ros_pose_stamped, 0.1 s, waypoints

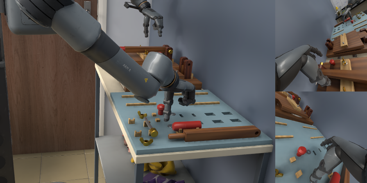R 435 -386 854, 21 8 -97, 92 32 23, 71, tips 17 -13 122, 29 105 123, 6 44 75, -13 40 67. L 651 234 979, 8 -19 -98, -38 90 -21, 56, tips 17 3 124, 28 -95 125, 6 -44 75, -13 -41 66. Base. Camera -91 -1167 1246, 41 85 -34, 91 -41 6
right_pose: {position: {x: 0.4346, y: -0.3858, z: 0.8544}, orientation: {x: 0.574, y: 0.811, z: 0.093, w: 0.065}}
right_gripper: {position: 0.0709}
right_thumb: {thumb_x: 0.0175, thumb_y: -0.0128, thumb_z: 0.1219}
right_index: {index_x: 0.0290, index_y: 0.1051, index_z: 0.1233}
right_middle: {middle_x: 0.0056, middle_y: 0.0441, middle_z: 0.0754}
right_ring: {ring_x: -0.0131, ring_y: 0.0404, ring_z: 0.0666}
left_pose: {position: {x: 0.6514, y: 0.2341, z: 0.9786}, orientation: {x: -0.199, y: 0.974, z: -0.103, w: 0.019}}
left_gripper: {position: 0.0557}
left_thumb: {thumb_x: 0.0168, thumb_y: 0.0028, thumb_z: 0.1236}
left_index: {index_x: 0.0280, index_y: -0.0951, index_z: 0.1250}
left_middle: {middle_x: 0.0056, middle_y: -0.0438, middle_z: 0.0750}
left_ring: {ring_x: -0.0132, ring_y: -0.0408, ring_z: 0.0664}
base: {forward: 0.0000, left: 0.0000, turn_left: 0.000}

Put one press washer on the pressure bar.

right_pose: {position: {x: 0.4365, y: -0.3791, z: 0.8531}, orientation: {x: 0.568, y: 0.817, z: 0.081, w: 0.056}}
right_gripper: {position: 0.0595}
right_thumb: {thumb_x: 0.0165, thumb_y: -0.0008, thumb_z: 0.1239}
right_index: {index_x: 0.0280, index_y: 0.0941, index_z: 0.1253}
right_middle: {middle_x: 0.0056, middle_y: 0.0441, middle_z: 0.0748}
right_ring: {ring_x: -0.0133, ring_y: 0.0405, ring_z: 0.0661}
left_pose: {position: {x: 0.6515, y: 0.2341, z: 0.9785}, orientation: {x: -0.199, y: 0.974, z: -0.103, w: 0.019}}
left_gripper: {position: 0.0558}
left_thumb: {thumb_x: 0.0173, thumb_y: 0.0022, thumb_z: 0.1236}
left_index: {index_x: 0.0285, index_y: -0.0958, index_z: 0.1249}
left_middle: {middle_x: 0.0056, middle_y: -0.0439, middle_z: 0.0751}
base: {forward: 0.0000, left: 0.0000, turn_left: -0.001}
